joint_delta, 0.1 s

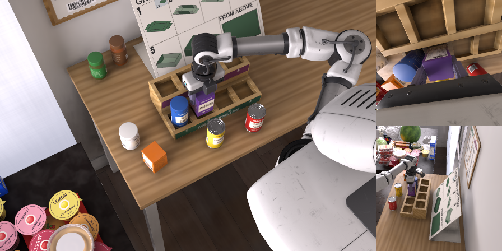R joints 65 104 -84 123 -75 88 66, 637 -10 926, 0 0 -100, -12 -99 0, 54. Torso joints 586. Base. Camera 71 437 2067, 39 -27 -88, -57 -82 0

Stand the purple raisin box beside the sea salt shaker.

R498497494500494496501496 B500500500
